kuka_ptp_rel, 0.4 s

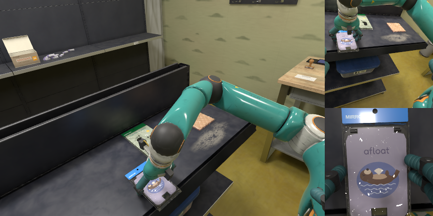R joints 122 57 -79 98 -91 102 21, 544 -166 1019, 22 -28 -93, -71 -71 5, 78, tips 0 -51 146, 12 40 147, -12 47 147. L joints 82 51 13 137 -77 87 -52, 334 71 1231, 27 -90 -35, -91 -36 20, 126, tips 0 75 145, 12 -74 147, -12 -74 147. Torso joints 415. Camera 476 230 1517, 6 -85 -52, -100 -3 -5

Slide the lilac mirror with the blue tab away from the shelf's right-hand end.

R: PTP_REL {A1 -1.25, A2 -3.15, A3 -1.14, A4 -16.40, A5 -3.56, A6 -2.54, A7 -13.49}
R: GRIP(63.3)
L: PTP_REL {A1 -0.06, A2 -0.02, A3 0.02, A4 -0.04, A5 0.00, A6 0.01, A7 -0.07}
